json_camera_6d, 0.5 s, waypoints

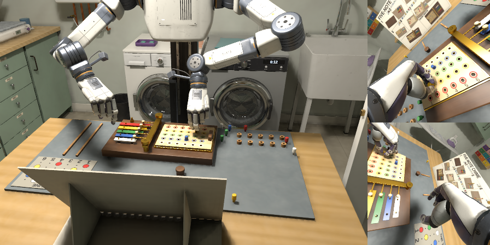R -251 -15 1012, 2 88 48, 78 29 -56, 30, tips 15 16 124, 15 77 125, 6 44 74, -10 40 66, -22 39 59. L 43 13 1142, 9 86 51, 14 -52 84, 4, tips 15 -34 124, 24 -51 125, 6 -56 125, -10 -43 57, -22 -42 51. Base. Camera 1490, -2 -88 -48
{"right": {"position": [-0.251, -0.015, 1.012], "rotation": [0.631, -0.387, 0.672, 0.775, 0.287, -0.562], "gripper": 0.030, "thumb": [0.015, 0.016, 0.124], "index": [0.015, 0.077, 0.125], "middle": [0.006, 0.044, 0.074], "ring": [-0.010, 0.040, 0.066], "little": [-0.022, 0.039, 0.059]}, "left": {"position": [0.043, 0.013, 1.142], "rotation": [-0.985, 0.005, 0.170, 0.142, -0.518, 0.844], "gripper": 0.004, "thumb": [0.015, -0.034, 0.124], "index": [0.024, -0.051, 0.125], "middle": [0.006, -0.056, 0.125], "ring": [-0.010, -0.043, 0.057], "little": [-0.022, -0.042, 0.051]}, "base": [0.000, 0.000, 0.000]}

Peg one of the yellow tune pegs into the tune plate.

{"right": {"position": [-0.250, -0.015, 1.012], "rotation": [0.631, -0.387, 0.673, 0.775, 0.287, -0.563], "gripper": 0.030, "thumb": [0.016, 0.016, 0.124], "index": [0.015, 0.078, 0.125], "middle": [0.006, 0.043, 0.073], "ring": [-0.010, 0.040, 0.066], "little": [-0.021, 0.039, 0.059]}, "left": {"position": [0.044, 0.018, 1.144], "rotation": [-0.984, 0.019, 0.177, 0.141, -0.526, 0.839], "gripper": 0.000, "thumb": [0.014, -0.041, 0.122], "index": [0.023, -0.050, 0.124], "middle": [0.006, -0.052, 0.123], "ring": [-0.010, -0.043, 0.057], "little": [-0.022, -0.042, 0.051]}, "base": [0.000, 0.000, 0.000]}
